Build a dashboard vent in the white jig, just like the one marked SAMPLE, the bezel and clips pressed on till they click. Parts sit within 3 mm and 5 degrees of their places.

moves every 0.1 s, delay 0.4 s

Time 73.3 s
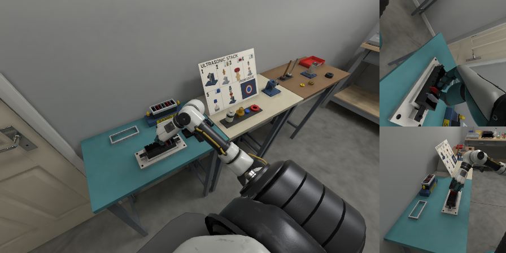C547 R474641365476590536416499446007t514537624i523559625m506559625r490542556l478542551e559618311 E459547

R542501536r500500502
R542503536501501500500i500501500r500500502l501500502
R542506535501501500500r500500502
R542511534501501500500r500500502l500500502
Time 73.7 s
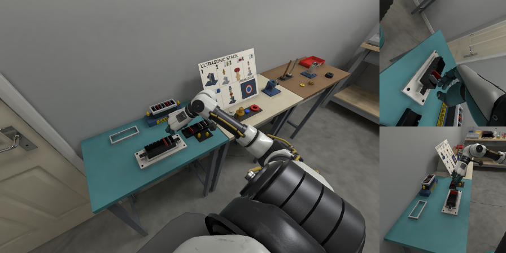C547 R489638378476590536416499446009t515535624i523559625m506559625r490541561l478540555e575601320 E459547

R538516532501501500500r500500502l500500502
R528523523501501500500r500500502
R516527514
R507519505t500499501l501499501
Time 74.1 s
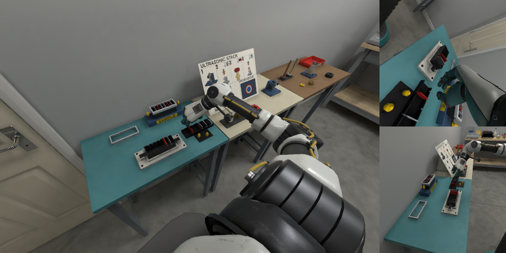C547 R504640391476589538415499447010t515535624i523559625m506560625r490541563l478540557e579593323 E459547

hold
hold
R499498498
hold
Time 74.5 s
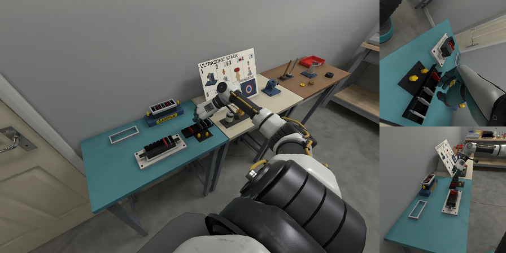C547 R516648401475589539415499448010t515535624i523560625m506560625r490540566l478540559e575595324 E459547

R495492496t500504499i500499500m500499500
R489479491t501509498i500497499m500497499r500500498l500501498
R478471482501499500500t500504499i500499500m500499500r500499500l500500499
R466474471t501507498i500497499m500497499r500500498l500500498
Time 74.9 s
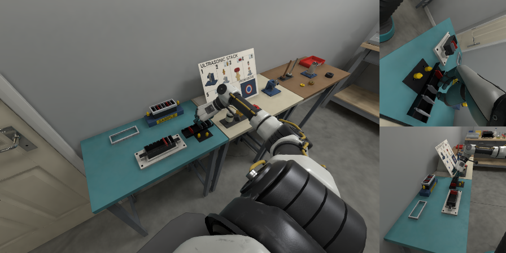C547 R516651402476589539415500448011t515534625i523560625m506560625r490540566l479539560e574596324 E459547

R457481464500499500500t500499500i500501500m499500500r500500501l500500501
R454486461499499500500t500496501i500500501m500500501
R453489462i500501501
R453492462500499500500
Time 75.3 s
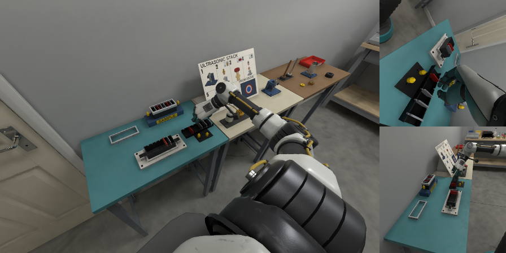C547 R511643397476589539415500447003t515540623i524558625m507558625r490540565l479539559e579593323 E459547

R453493463500498500500
R453494462
R459499467
R468506473
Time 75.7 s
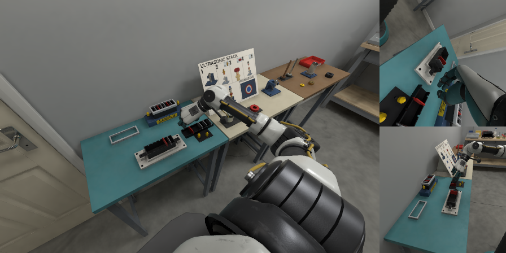C547 R495639384476589539415500447006t515537624i524558626m506558625r490540566l479539559e577598321 E459547

R479508483
R490505491500499499500
hold
hold
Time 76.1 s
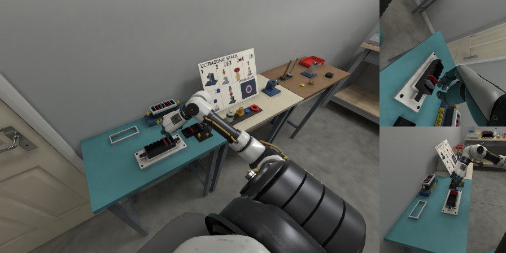C547 R478638370475589538416500445007t515536624i524558626m506558626r490540566l479539560e563615314 E459547

hold
R500502500
R499507499499500501500
R499510499
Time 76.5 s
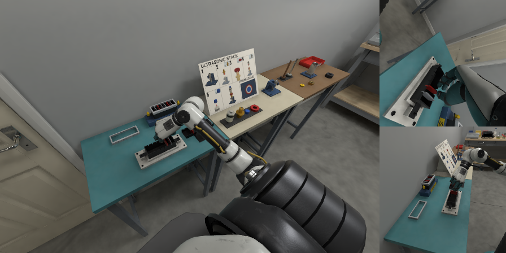C547 R473640366475589538417501444007t515536624i524558626m506558626r490540566l479539560e555621310 E459547

R499510499t500505500i500495500m500494500
R500509499
R501508499i500494500m500494500
Rt500501500i500498500m500499500
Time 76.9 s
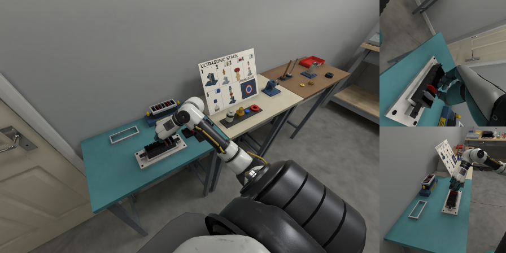C547 R473641366475589538417500444007t515536624i524558626m506558626r490540566l479539560e555621309 E459547

R500502500t501507498i499497499m499497498r500500499l500500499
Rt502512495i499495497m499494496r500500497l500500497
Rt502515494i498494497m499493496l501500497
Rr500500497
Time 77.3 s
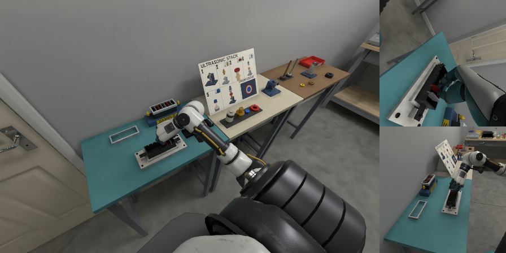C547 R473646366475589537417499444000t515538625i524554626m507553626r490540566l479539560e555622308 E459547

Rt502514495i498493498m500493497r500500497l501501498
Rl501501498
Rr500500497l500500498
Ri499493497r500500497l500500498
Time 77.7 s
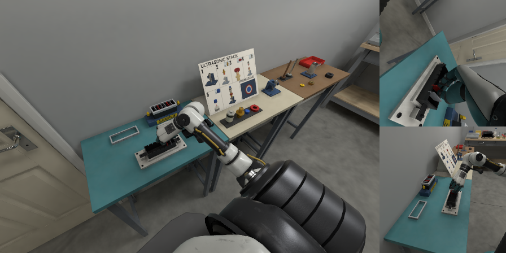C547 R473646366475589537417499444000t515540624i523553625m506553625r490540563l479539557e555622308 E459547

hold
R499498499501499499500r500501497l500501498
hold
hold
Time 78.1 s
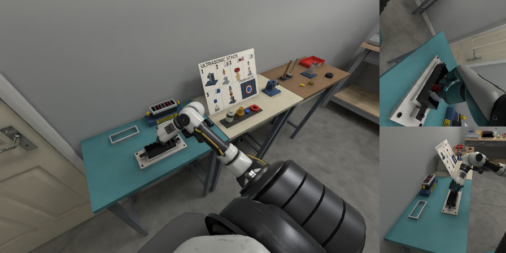C547 R473646366475589537417499444000t515540624i523553626m507553626r490540560l479540554e555622308 E459547

R499499500497500498500t502514495r500501499l500501499
R498499502491500494500
R497499502489501493500
Rm499492496r499501499
